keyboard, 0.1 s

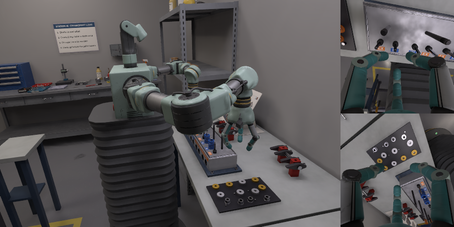R 233 390 713, 0 100 0, -64 0 77, 59, tips 0 -38 146, 32 19 146, -32 19 146. L 116 446 1238, 0 100 -1, 75 -1 -66, 41, tips 0 28 146, 25 -15 147, -24 -15 147. Base. Camera 625, -2 34 94, 100 6 0

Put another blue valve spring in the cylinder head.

L> a3 f1 w25 q1
